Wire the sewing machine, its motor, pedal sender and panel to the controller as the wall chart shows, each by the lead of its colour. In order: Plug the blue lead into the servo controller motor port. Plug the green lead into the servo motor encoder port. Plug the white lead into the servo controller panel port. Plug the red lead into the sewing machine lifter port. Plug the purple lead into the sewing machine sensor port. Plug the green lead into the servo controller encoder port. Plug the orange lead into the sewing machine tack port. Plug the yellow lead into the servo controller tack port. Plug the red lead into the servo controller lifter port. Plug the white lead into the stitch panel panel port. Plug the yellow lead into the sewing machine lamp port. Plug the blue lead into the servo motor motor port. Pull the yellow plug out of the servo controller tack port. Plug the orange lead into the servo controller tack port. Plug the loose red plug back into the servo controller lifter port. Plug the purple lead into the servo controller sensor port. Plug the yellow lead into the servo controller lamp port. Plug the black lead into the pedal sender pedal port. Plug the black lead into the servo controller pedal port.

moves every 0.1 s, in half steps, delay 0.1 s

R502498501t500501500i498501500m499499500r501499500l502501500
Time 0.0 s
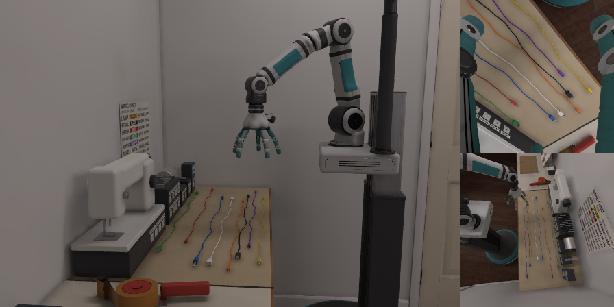C509 R522559639500600500480500402158t500410647i585472647m553573647r447573647l415472647e604444670

Rt500505500i494502501m496495501r504495501l506502501
Rt500516504i481506505m488484505r512484505l517506505
Rt500517505i481506505m488484505r512484505l518506505
Rt500517504i481506504m488484504r512484504l516505504
Rt500511501i481506502m488483502r512483502l510503501
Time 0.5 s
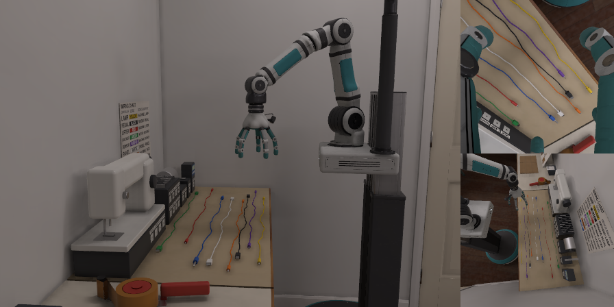C509 R522559639500600500480500402135t500423650i571477651m544561651r456561651l428477650e604444669

Ri483506501m488483501r510485501l507502500
Rt500506499i486504500m488483500r508488500l505502499
Rt500508498i490503498m488484498r506492498l505502499
Rt500511498m488484497r504495498l505502499
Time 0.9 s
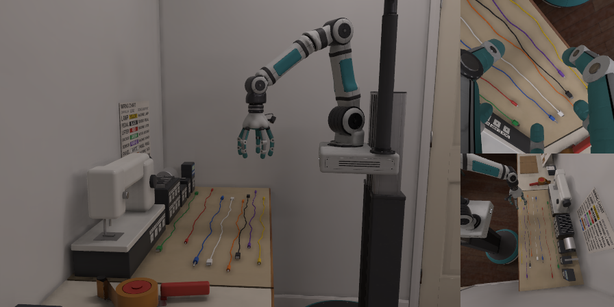C509 R522559639500600500480500402093t500437651i549484652m528539652r469542652l440481651e604444670

Rt500512497i495502498m489484496r504495498l505502499
Rt500509497i494502497m489485494r504495497l505502498
Ri494502497m489485493r504495497l505501498
Ri494502497m489486492r503496497l505501498
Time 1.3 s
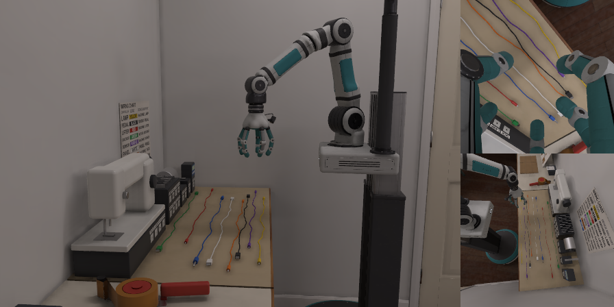C509 R522559639500600500480500402063t500450647i542486649m515520647r475535649l446483650e604444670

Rm490486491r502497498l506501498
R503498503m491487490l505502498
Rm491487489
R503498503m492488488
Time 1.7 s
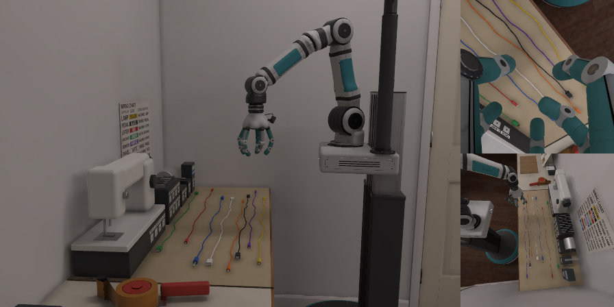C509 R522559639500600500480500402047t500451647i537488647m504506638r477532647l452484647e604444670

R503498503m492489487
Rm493490487
Rm493491486
R502496501m494492485
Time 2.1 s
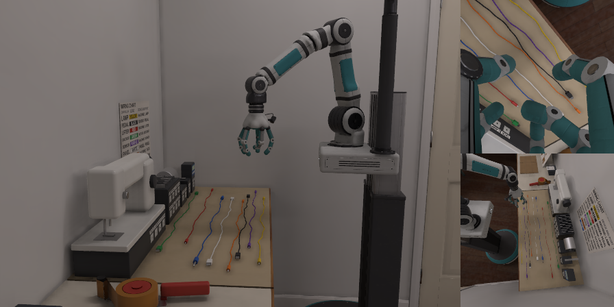C509 R522559640500600500480500402050t500451647i537488647m493491622r477531647l453485647e604444670

R502488501m494493485e500490500
R501472503m496495488e500474500
R501458503m498497490e500460500
R504448502m500499492e504456502
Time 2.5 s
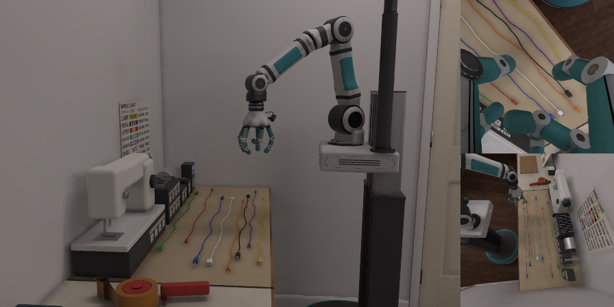C509 R522555640500600500480500402057t500451647i537488647m487483605r477531647l453485647e604440670

R504446502m500500494e504456502
R501452503m500501494e502458501
R501458503m500501494e498460499
R502460501e498460499
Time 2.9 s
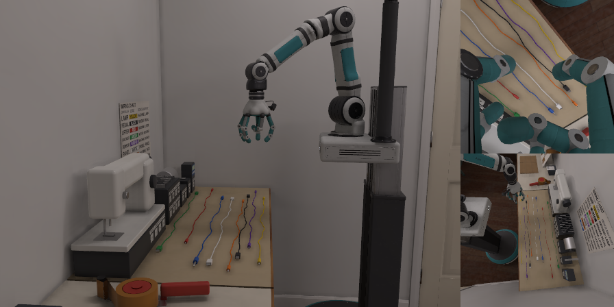C509 R522545640500600500480500402057t500451647i537488647m487483597r477531647l453485647e605431670

R502462501e496458498
R501474503e493462497
R503488503e495478498
hold
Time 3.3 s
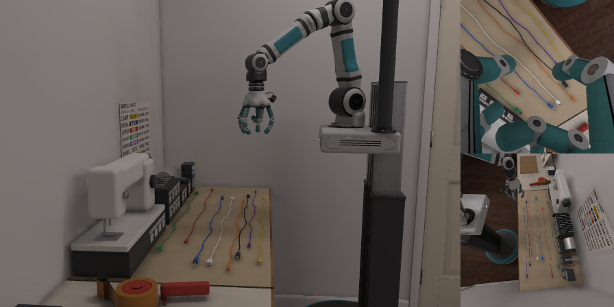C509 R522538640500600500480500402056t500451647i537488647m487483594r477531647l453485647e604423670

R502498501
hold
hold
B501500501
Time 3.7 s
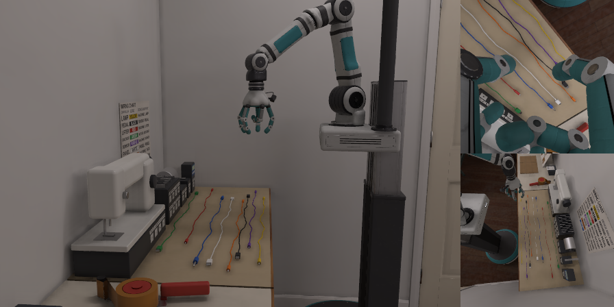C509 R522538639500600500480500402056t500451647i537488647m487483594r477531647l453485647e604423670

B507501505
B517503512
B528506519
B538508525
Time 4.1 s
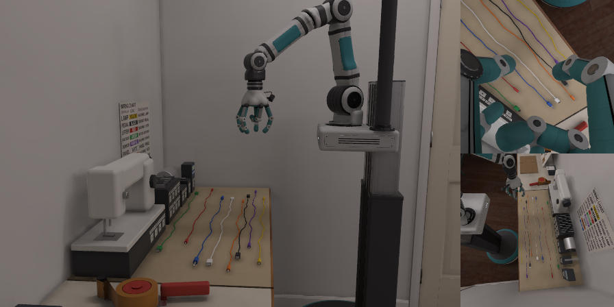C509 R517538636500600500483500401056t500451647i537488647m487483594r477531647l453485647e597423669

B544509530
B548509534
B549510535
B548510533
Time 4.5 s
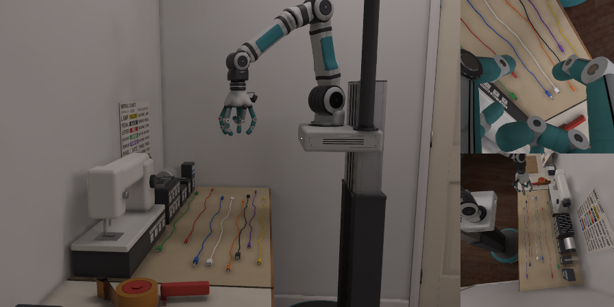C509 R500538625500600500493500400056t500451647i537488647m487483594r477531647l453485647e578423665

B543509530
B537508526
B529506520
B519503513
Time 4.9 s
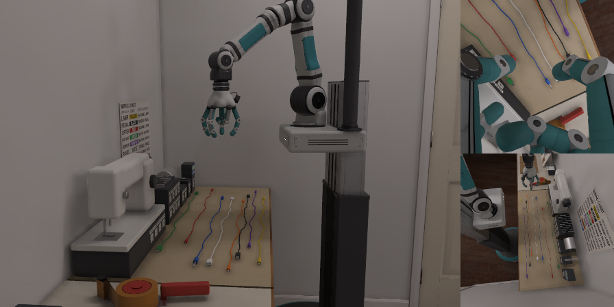C509 R487539614500600500501500400056t500451647i537488647m487483594r477531647l453485647e562423661

hold
hold
hold
hold
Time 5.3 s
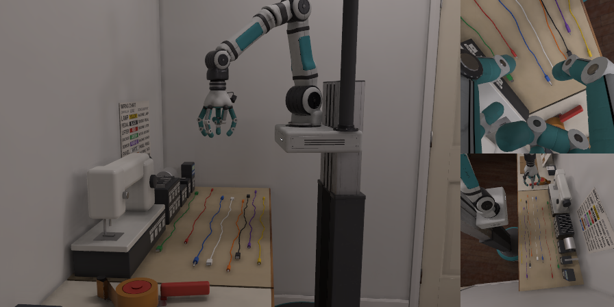C509 R487538613500600500502500400056t500451647i537488647m487483594r477531647l453485647e561423660

hold
hold
hold
hold
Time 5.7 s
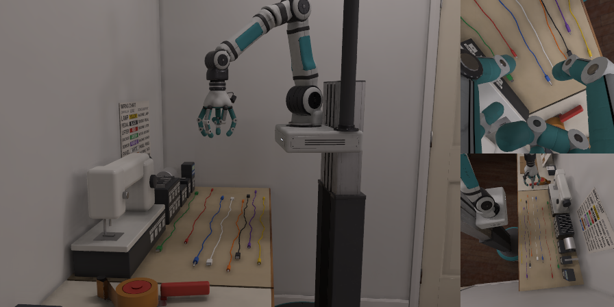C509 R486538613500600500502500400056t500451647i537488647m487483594r477531647l453485647e560423660

Rt500511500l511503500
Rt500510505l510503501
Rt500514503l510503501
Rt500525494l511503500
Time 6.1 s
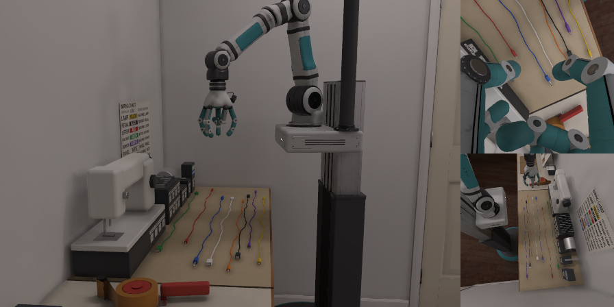C509 R486538613500600500502500400051t500460650i537488647m487483594r477531647l461487647e560423660

Rt500531487l511503499
Rt500529486
Rt500523488
Rt500520488
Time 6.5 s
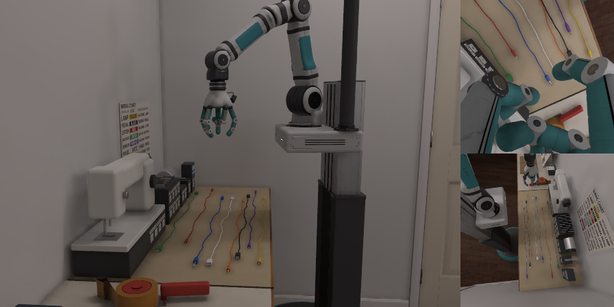C509 R486538613500600500502500400028t500494637i537488647m487483594r477531647l472491647e560423660

Rt500519487
Rt500518485
Rt500517484
Rt500515484m501499500
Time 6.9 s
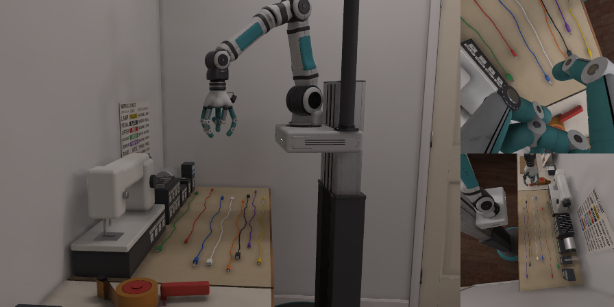C509 R486538613500600500502500400031t500511628i537488647m487484593r477531647l473491647e560423660

R499502502t500501500m500499500
R492516499498496504500t500501499m500499500
R483536494496490509500m500499500
R474556490493486515500t500502498
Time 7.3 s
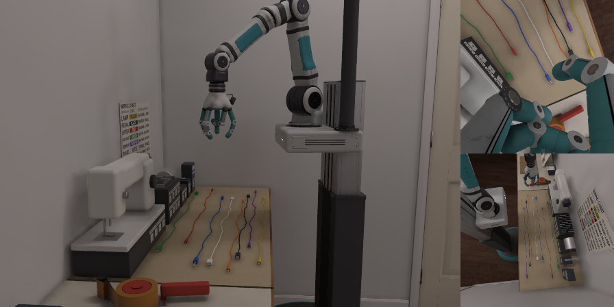C509 R485541613498600499504500400030t500511629i537488647m487485593r477531647l473491647e559424659

R466568489494482517500t500502498
R461574489495476520500
R460576486494472524500t500502498
R465572486494472524500
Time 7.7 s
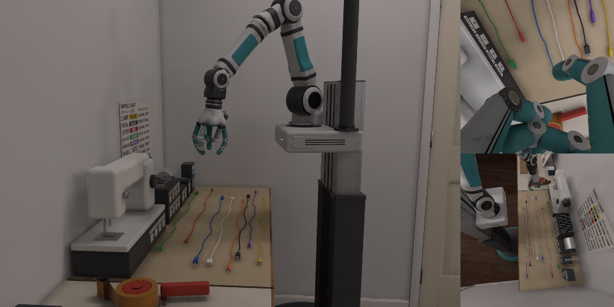C509 R476558609484599494522497402030t500511629i537488647m486485593r477531647l473491646e549427653

R470566489495472522500
R474560489496470523500t500502498
R474554489497468521500
R480548487498468519500
